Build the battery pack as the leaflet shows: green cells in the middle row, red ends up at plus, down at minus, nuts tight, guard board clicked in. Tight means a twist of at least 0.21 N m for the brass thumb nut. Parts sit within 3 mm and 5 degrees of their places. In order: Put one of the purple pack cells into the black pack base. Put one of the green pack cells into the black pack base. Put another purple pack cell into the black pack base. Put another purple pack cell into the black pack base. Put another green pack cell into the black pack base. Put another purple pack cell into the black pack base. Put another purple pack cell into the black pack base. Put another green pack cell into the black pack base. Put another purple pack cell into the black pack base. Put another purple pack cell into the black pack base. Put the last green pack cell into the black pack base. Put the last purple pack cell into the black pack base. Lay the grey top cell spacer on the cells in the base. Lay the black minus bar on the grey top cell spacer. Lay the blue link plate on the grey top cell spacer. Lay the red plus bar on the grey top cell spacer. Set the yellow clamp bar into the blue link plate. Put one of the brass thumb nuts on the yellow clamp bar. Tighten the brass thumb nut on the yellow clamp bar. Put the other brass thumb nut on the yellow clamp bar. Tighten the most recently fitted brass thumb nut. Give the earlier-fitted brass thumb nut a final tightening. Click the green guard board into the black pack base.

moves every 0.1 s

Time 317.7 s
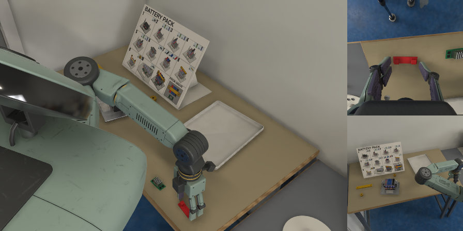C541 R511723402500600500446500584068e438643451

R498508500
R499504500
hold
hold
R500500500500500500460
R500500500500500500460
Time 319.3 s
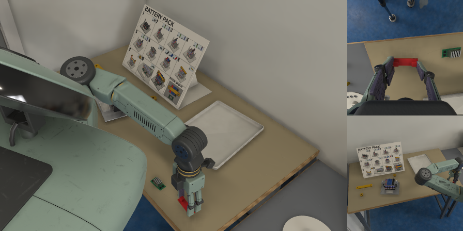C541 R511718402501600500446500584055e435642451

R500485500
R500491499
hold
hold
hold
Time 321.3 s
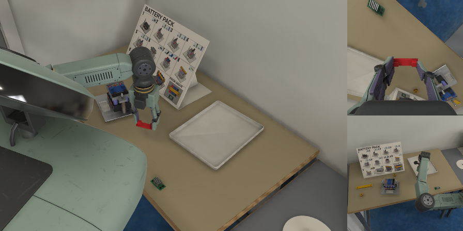C541 R476698471499600509404496527055e393646433

R471500559504482499500
R471502560504483499500
R470502561504482499500
R469502561504482498500
R470501560504483498500
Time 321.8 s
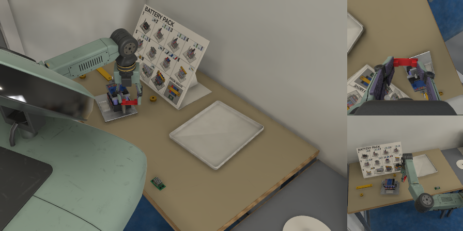C541 R459699502498599513400499494055e394648433

R471501559504483498500
R472500557505482499500
R473499555505483499500
R475500551504485498500
R480504542503488498500
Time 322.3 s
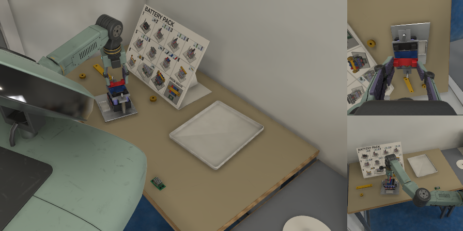C541 R444699530498598517406504465055e402651440

R487508528503492499500
R494509515503495500500
R498508506
hold
hold
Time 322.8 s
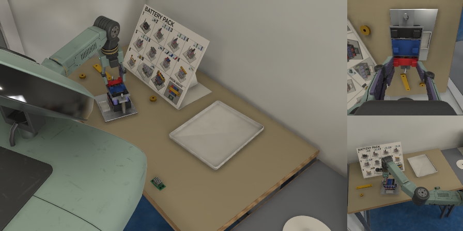C541 R442702536497598520409505460055e405653443

R501500500
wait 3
R500502500
R500504501
R500505501
R500504500
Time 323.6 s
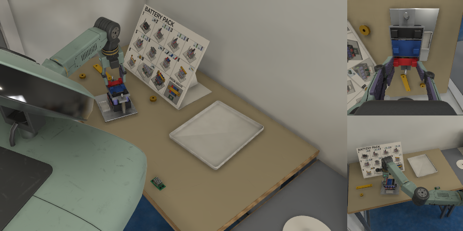C541 R442704536497598520409505460055e405654443

R499502498
R499501497
R499501497499500500500
R499501498497500500500
R499501501493500499500
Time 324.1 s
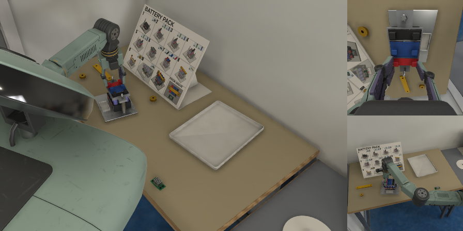C541 R441705535497598518409505460055e405654443

R499502502489500499500
R499502503488500499500
R500503503489500499500
R500502502494500499500
R500502501
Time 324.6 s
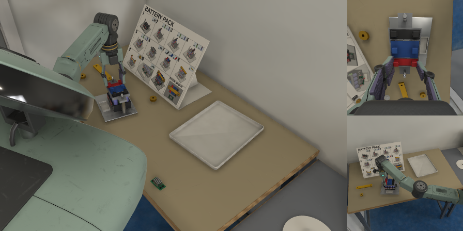C541 R441705537500600500409500459055e418656450

R500502501
hold
hold
hold
hold
R501501501500500500514
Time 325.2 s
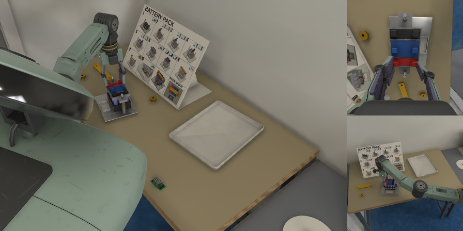C541 R441705537500600500409500459055e418656450

R501501501500500500510
hold
hold
hold
R499496500
R499491500
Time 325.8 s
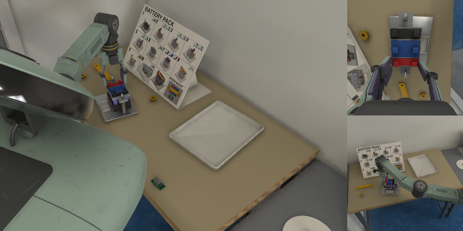C541 R441705537500600500409500459065e419655450

R500485500
R501483500
R501484500
R500488500
hold
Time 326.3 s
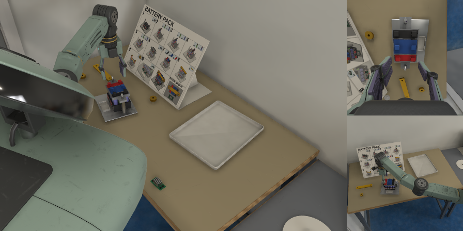C541 R441697537500600500409500459065e421652450

R500499500
R501500500
hold
hold
B501502499
B503506498
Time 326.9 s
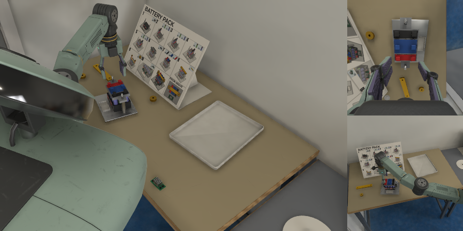C541 R442697537500600500409500459065e421652450

B504512496
B505517494
B506521491
B508525490
B510529488
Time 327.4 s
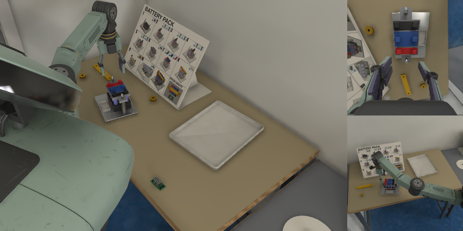C541 R440697543500600500408500462065e417652457

B511532487
B512535486
B512538485
B513540485
B514542483
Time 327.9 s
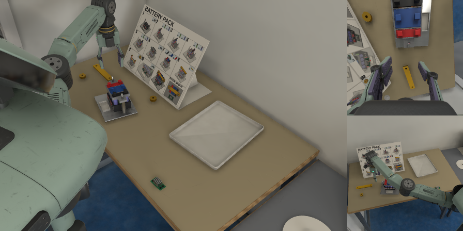C541 R437697556500600500406500467065e410652471

B515544483
B514544483
B514544483
B514543482
B515542483
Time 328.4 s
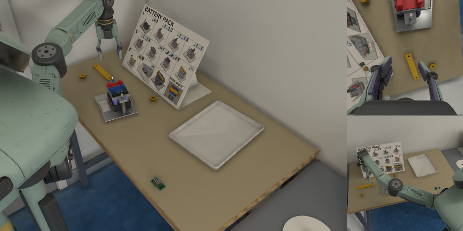C541 R434697571500600500404500473065e402652488

B514541484
B513540484
B512537486
B511534487
B510530488
